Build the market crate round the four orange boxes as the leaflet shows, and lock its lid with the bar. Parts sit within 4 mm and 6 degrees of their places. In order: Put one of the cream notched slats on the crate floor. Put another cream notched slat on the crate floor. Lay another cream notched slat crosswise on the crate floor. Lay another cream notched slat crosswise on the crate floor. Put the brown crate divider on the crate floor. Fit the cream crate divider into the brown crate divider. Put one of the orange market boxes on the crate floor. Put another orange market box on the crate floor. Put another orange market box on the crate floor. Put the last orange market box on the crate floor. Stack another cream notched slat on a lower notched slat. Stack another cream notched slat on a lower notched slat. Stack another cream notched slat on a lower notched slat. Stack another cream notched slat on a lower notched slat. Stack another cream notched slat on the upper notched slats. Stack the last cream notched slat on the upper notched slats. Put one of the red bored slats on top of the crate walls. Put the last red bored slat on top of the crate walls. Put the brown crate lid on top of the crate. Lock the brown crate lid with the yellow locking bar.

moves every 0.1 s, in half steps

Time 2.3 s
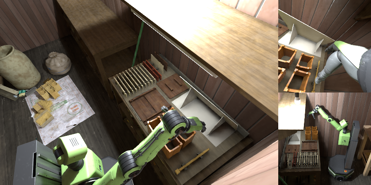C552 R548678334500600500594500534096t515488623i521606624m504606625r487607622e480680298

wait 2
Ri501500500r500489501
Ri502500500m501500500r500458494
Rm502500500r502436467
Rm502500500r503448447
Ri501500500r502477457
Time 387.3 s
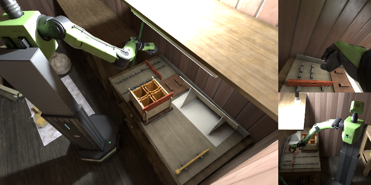C552 R514705512526595519594471519014t515532624i524561625m506561625r490540566e466644428

hold
hold
R502520496500494503500
R505540486498486504500
R508556480497482507500
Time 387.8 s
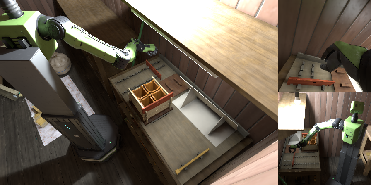C552 R514709511524595519593472524014t515532624i524561625m506561625r490540566e466644427

R509562479500478507500
R509568479500478507500
R508568477500478507500
R505564476502480506500
R505556479504482505500
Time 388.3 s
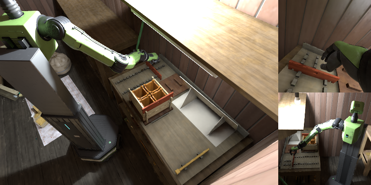C552 R516726506513596523588478541014t515532624i524561625m506561625r490540566e462649425

R501548484504486505500
R500540490502492503500
R502524496501496502500
R502508499
hold
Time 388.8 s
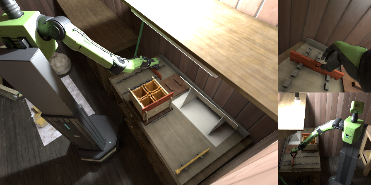C552 R516734503509596526586479547014t515532624i524561625m506561625r490540566e459654426

hold
hold
hold
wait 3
R500502503
R500508507
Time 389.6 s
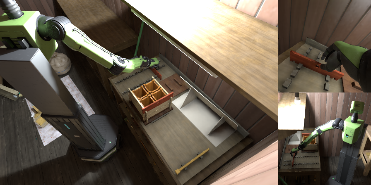C552 R516734503510596526586479547014t515532624i524561625m506561625r490540566e459654426

R500520507
R500528503
R498526501
R500518500
hold
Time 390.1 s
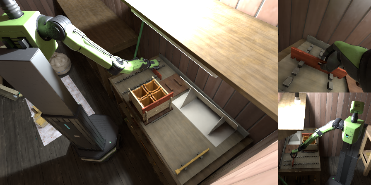C552 R516740504509596525586479547014t515532624i524561625m506561625r490540566e455658430

hold
R500500500499500498500
hold
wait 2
Rt500504500i500496500m500496500
hold
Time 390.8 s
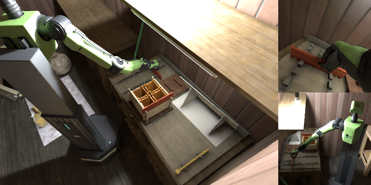C552 R516740504510596525586479547010t515534624i524559625m506559625r490540566e455658431

Rt500504500i500496500
Rt500504500i500495500m500496500
Rt500499500i499500500m500496500
Rt501503499i499499499m500499499
Rt501508497i499498498m499499498r500501498
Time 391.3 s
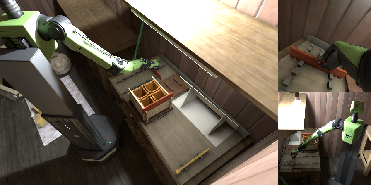C552 R516740504510596525586479547007t515535624i524557625m507557625r490540566e455658430

Rt501512496i499496498m499498498r500500497
Rt501510497i499496499
Rt501508498m500496499r500500497
Ri499495499r500500497
hold
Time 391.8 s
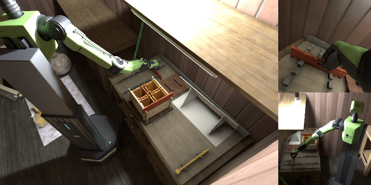C552 R516740504510596525586479547005t515536624i523557625m506557625r490540561e455658431

Rt501509497r500500497
Rr500498499
hold
Rr500498499
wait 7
R500484500
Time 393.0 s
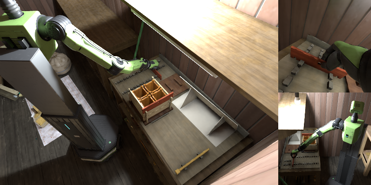C552 R516740504510596525586479547005t515537624i523556625m506557625r490538558e455658430

R500466500
R500450500502500499500
R499444498502500499500
R499434498500504497500
R499428498499508498500
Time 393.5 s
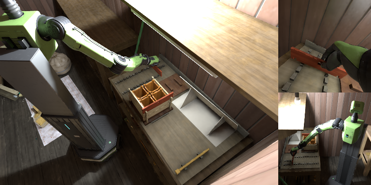C552 R517728504511596525586478546005t515537624i523556625m506557625r490538558e462649424

R501432494498518497500
R503440490495528494500
R503448488496534491500
R502452486497534490500
R504456485497536490500
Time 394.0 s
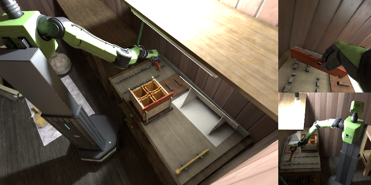C552 R518713501522596519593473525005t515537624i523556625m506557625r490538558e469637422

R505456484499536488500
R504454482499536488500
R503452480501534487500
R503450480501534487500
R505450479501534487500
